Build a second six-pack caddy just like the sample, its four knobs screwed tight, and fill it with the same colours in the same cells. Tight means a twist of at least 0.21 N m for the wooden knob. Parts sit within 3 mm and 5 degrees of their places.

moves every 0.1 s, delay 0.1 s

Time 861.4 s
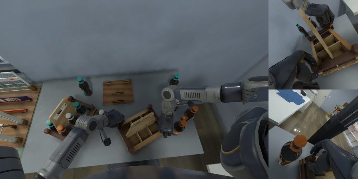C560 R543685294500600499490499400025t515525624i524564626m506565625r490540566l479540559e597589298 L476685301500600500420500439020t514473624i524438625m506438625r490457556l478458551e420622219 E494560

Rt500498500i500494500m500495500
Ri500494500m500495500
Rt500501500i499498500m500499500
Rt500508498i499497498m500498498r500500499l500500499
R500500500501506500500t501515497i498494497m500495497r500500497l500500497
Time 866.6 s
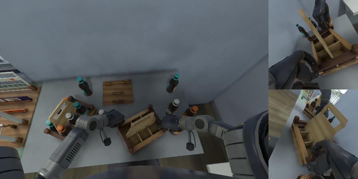C560 R542685294499600500406499533039t515520624i524573626m506574625r490541563l478540557e615591244 L476685301500600500420500439019t515472625i525438625m506437625r490457556l478458551e420623219 E494560

R500500499500468499500r500500502 Lt502487497i498511497
R499499500500461500500 Lt502489497i498510497m500503499
R499499501500460501500r500499501l500500501
R498499500500460501500r500499501
R498500499500460500500r500499501l501499501
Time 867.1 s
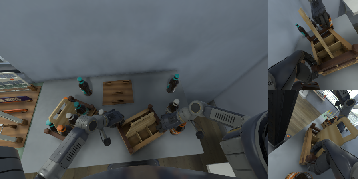C560 R543685294499600500404499473039t515520624i524573626m506574625r490541565l478540559e615591261 L476685301500600500420500439020t515472625i525438626m506438625r490457556l478458551e419623219 E494560

R499500499500460500500
R500500499500460500500e483498545
R500499499501460500500e480496545
R500499499501460500500e477496542
R499500499500460499500e474497539
